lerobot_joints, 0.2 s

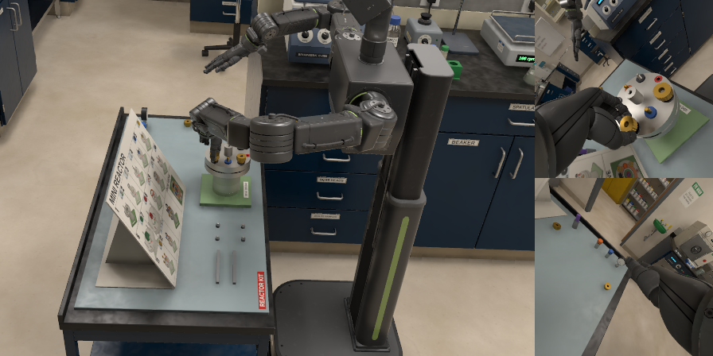R joints 96 99 -96 133 66 -60 39, 408 -370 209, 0 -1 -100, 100 1 0, 23, tips 46 87 62, 23 120 82, 4 126 90, -15 122 82, -33 103 72. L joints 102 37 -113 105 121 -44 -45, 453 39 169, 1 2 -100, 11 99 2, 18, tips 12 -23 104, 20 -55 105, 4 -53 105, -8 -35 47, -18 -35 43. Torso joints 730. Base. Camera 451 1534 1146, -8 -82 -57, -100 4 8
{"right_j1.pos": 96.0, "right_j2.pos": 99.3, "right_j3.pos": -96.3, "right_j4.pos": 132.8, "right_j5.pos": 66.2, "right_j6.pos": -60.2, "right_j7.pos": 39.1, "right_grip.pos": 29, "right_thumb_x.pos": 46.1, "right_thumb_y.pos": 87.2, "right_thumb_z.pos": 62.1, "right_index_x.pos": 22.7, "right_index_y.pos": 120.4, "right_index_z.pos": 81.5, "right_middle_x.pos": 3.5, "right_middle_y.pos": 125.7, "right_middle_z.pos": 89.7, "right_ring_x.pos": -14.9, "right_ring_y.pos": 122.0, "right_ring_z.pos": 82.0, "right_little_x.pos": -33.2, "right_little_y.pos": 103.1, "right_little_z.pos": 71.7, "left_j1.pos": 102.0, "left_j2.pos": 36.5, "left_j3.pos": -113.0, "left_j4.pos": 104.5, "left_j5.pos": 121.3, "left_j6.pos": -43.5, "left_j7.pos": -45.3, "left_grip.pos": 23, "left_thumb_x.pos": 12.4, "left_thumb_y.pos": -23.0, "left_thumb_z.pos": 104.5, "left_index_x.pos": 20.3, "left_index_y.pos": -54.6, "left_index_z.pos": 105.5, "left_middle_x.pos": 4.3, "left_middle_y.pos": -53.1, "left_middle_z.pos": 104.8, "left_ring_x.pos": -8.2, "left_ring_y.pos": -35.5, "left_ring_z.pos": 47.1, "left_little_x.pos": -18.3, "left_little_y.pos": -34.8, "left_little_z.pos": 42.8, "t1.pos": 729.9, "forward.pos": 0.0, "left.pos": 0.0, "turn_left.pos": 0.0}

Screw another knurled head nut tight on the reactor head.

{"right_j1.pos": 96.0, "right_j2.pos": 99.4, "right_j3.pos": -96.3, "right_j4.pos": 132.9, "right_j5.pos": 66.1, "right_j6.pos": -60.2, "right_j7.pos": 39.2, "right_grip.pos": 29, "right_thumb_x.pos": 46.1, "right_thumb_y.pos": 87.1, "right_thumb_z.pos": 62.1, "right_index_x.pos": 22.8, "right_index_y.pos": 120.4, "right_index_z.pos": 81.6, "right_middle_x.pos": 3.5, "right_middle_y.pos": 129.1, "right_middle_z.pos": 85.2, "right_ring_x.pos": -15.0, "right_ring_y.pos": 122.0, "right_ring_z.pos": 82.0, "right_little_x.pos": -33.7, "right_little_y.pos": 102.2, "right_little_z.pos": 72.0, "left_j1.pos": 94.4, "left_j2.pos": 28.6, "left_j3.pos": -104.0, "left_j4.pos": 88.8, "left_j5.pos": 131.7, "left_j6.pos": -70.6, "left_j7.pos": -83.9, "left_grip.pos": 4, "left_thumb_x.pos": 13.0, "left_thumb_y.pos": -40.1, "left_thumb_z.pos": 99.3, "left_index_x.pos": 19.2, "left_index_y.pos": -45.2, "left_index_z.pos": 103.1, "left_middle_x.pos": 4.5, "left_middle_y.pos": -46.3, "left_middle_z.pos": 102.1, "left_ring_x.pos": -8.3, "left_ring_y.pos": -35.6, "left_ring_z.pos": 46.9, "left_little_x.pos": -18.1, "left_little_y.pos": -34.8, "left_little_z.pos": 42.8, "t1.pos": 730.0, "forward.pos": 0.1, "left.pos": 0.0, "turn_left.pos": 0.0}
